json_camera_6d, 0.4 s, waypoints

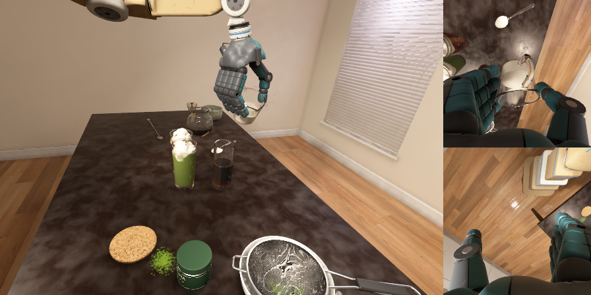R -517 -60 -253, -7 90 44, 43 -37 82, 156, tips 0 -96 181, 43 93 184, 14 93 184, -14 93 184, -43 93 184. L 83 -145 709, 17 85 49, 84 -39 38, 77, tips 0 55 180, 43 -48 184, 14 -48 184, -14 -48 184, -43 -48 184. Camera 437, 7 -90 -44
{"right": {"position": [-0.517, -0.060, -0.253], "rotation": [-0.898, -0.247, 0.363, 0.433, -0.368, 0.822], "gripper": 0.156, "thumb": [0.000, -0.096, 0.181], "index": [0.043, 0.093, 0.184], "middle": [0.014, 0.093, 0.184], "ring": [-0.014, 0.093, 0.184], "little": [-0.043, 0.093, 0.184]}, "left": {"position": [0.083, -0.145, 0.709], "rotation": [-0.516, -0.350, 0.782, 0.839, -0.389, 0.380], "gripper": 0.077, "thumb": [0.000, 0.055, 0.180], "index": [0.043, -0.048, 0.184], "middle": [0.014, -0.048, 0.184], "ring": [-0.014, -0.048, 0.184], "little": [-0.043, -0.048, 0.184]}}

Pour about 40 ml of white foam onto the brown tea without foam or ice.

{"right": {"position": [-0.518, -0.061, -0.253], "rotation": [-0.898, -0.247, 0.363, 0.434, -0.369, 0.822], "gripper": 0.156, "thumb": [0.000, -0.096, 0.181], "index": [0.043, 0.093, 0.184], "middle": [0.014, 0.093, 0.184], "ring": [-0.014, 0.093, 0.184], "little": [-0.043, 0.093, 0.184]}, "left": {"position": [0.052, -0.129, 0.699], "rotation": [-0.371, -0.592, 0.716, 0.920, -0.339, 0.196], "gripper": 0.062, "thumb": [0.000, 0.028, 0.176], "index": [0.043, -0.036, 0.182], "middle": [0.014, -0.036, 0.182], "ring": [-0.014, -0.036, 0.182], "little": [-0.043, -0.036, 0.182]}}
